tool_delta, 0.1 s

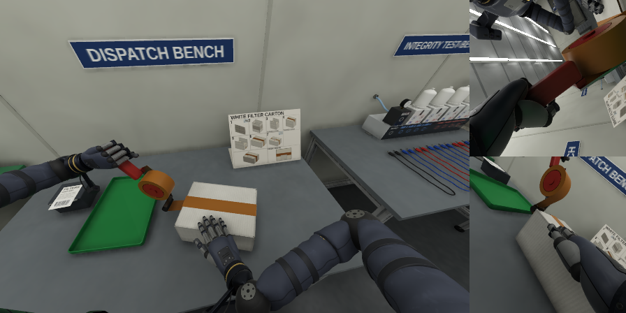R -66 580 185, -21 92 34, -49 -40 78, 30, tips 55 104 74, 27 144 97, 4 154 102, -18 145 98, -40 123 85. L -334 323 415, 64 -6 76, -72 28 63, 0, tips 36 -60 104, 19 -34 73, 5 -34 71, -9 -30 67, -20 -30 65. Base. Head 7 41. Camera 1411, 0 66 75, 100 0 0

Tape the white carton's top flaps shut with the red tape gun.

R499493509507500500485t500500500i500495505m501487513r501495505l500500500 L500502500500500498500t499498498i501489482m499491487r497488482l496489481 B500500500
